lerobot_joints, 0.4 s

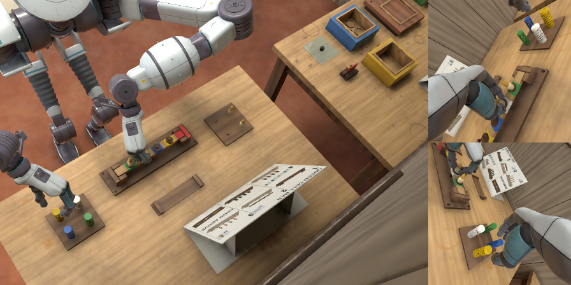R joints 131 77 -82 129 75 -62 10, 660 -293 133, 26 -18 -95, 74 66 7, 47, tips 21 24 153, 29 91 155, 6 92 154. L joints 147 38 -103 134 59 -81 72, 622 33 82, 14 24 -96, -92 39 -4, 11, tips 22 -40 153, 30 -73 155, 6 -70 155. Torso joints 279. Base. Camera 1194 -291 1449, -31 36 -88, 57 81 14
{"right_j1.pos": 131.4, "right_j2.pos": 77.1, "right_j3.pos": -81.9, "right_j4.pos": 129.2, "right_j5.pos": 74.7, "right_j6.pos": -62.0, "right_j7.pos": 10.0, "right_grip.pos": 40, "right_thumb_x.pos": 20.8, "right_thumb_y.pos": 24.0, "right_thumb_z.pos": 153.5, "right_index_x.pos": 29.3, "right_index_y.pos": 91.4, "right_index_z.pos": 154.6, "right_middle_x.pos": 5.6, "right_middle_y.pos": 91.5, "right_middle_z.pos": 154.3, "left_j1.pos": 146.6, "left_j2.pos": 38.2, "left_j3.pos": -103.4, "left_j4.pos": 133.7, "left_j5.pos": 58.6, "left_j6.pos": -80.8, "left_j7.pos": 72.0, "left_grip.pos": 9, "left_thumb_x.pos": 21.6, "left_thumb_y.pos": -40.4, "left_thumb_z.pos": 153.4, "left_index_x.pos": 30.1, "left_index_y.pos": -72.7, "left_index_z.pos": 154.6, "left_middle_x.pos": 5.6, "left_middle_y.pos": -70.4, "left_middle_z.pos": 154.6, "t1.pos": 278.7, "forward.pos": 0.0, "left.pos": 0.0, "turn_left.pos": 0.0}

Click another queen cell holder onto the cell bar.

{"right_j1.pos": 131.4, "right_j2.pos": 77.1, "right_j3.pos": -81.9, "right_j4.pos": 129.2, "right_j5.pos": 74.6, "right_j6.pos": -62.0, "right_j7.pos": 10.0, "right_grip.pos": 40, "right_thumb_x.pos": 20.9, "right_thumb_y.pos": 24.1, "right_thumb_z.pos": 153.5, "right_index_x.pos": 29.2, "right_index_y.pos": 92.2, "right_index_z.pos": 154.3, "right_middle_x.pos": 5.6, "right_middle_y.pos": 91.6, "right_middle_z.pos": 154.2, "left_j1.pos": 148.8, "left_j2.pos": 39.1, "left_j3.pos": -102.6, "left_j4.pos": 133.5, "left_j5.pos": 61.4, "left_j6.pos": -80.5, "left_j7.pos": 70.5, "left_grip.pos": 27, "left_thumb_x.pos": 21.6, "left_thumb_y.pos": -29.4, "left_thumb_z.pos": 153.5, "left_index_x.pos": 30.1, "left_index_y.pos": -85.0, "left_index_z.pos": 154.6, "left_middle_x.pos": 5.5, "left_middle_y.pos": -85.8, "left_middle_z.pos": 154.6, "t1.pos": 279.6, "forward.pos": 0.0, "left.pos": 0.0, "turn_left.pos": 0.0}
